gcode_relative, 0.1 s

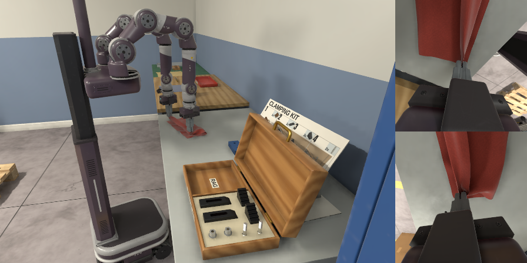R 357 -218 43, -1 0 -100, 100 8 -1, 3. L 340 39 45, 1 0 -100, -100 -8 -1, 2. Base. Camera -163 -1335 572, 41 82 -40, 89 -46 -1

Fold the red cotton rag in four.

T1 G91 G1 X-0.2 Y0.4 Z0.2 A0.0 B0.0 C0.0 S4.6
T2 G91 G1 X-0.2 Y0.3 Z0.1 A0.0 B0.0 C0.0 S0.0
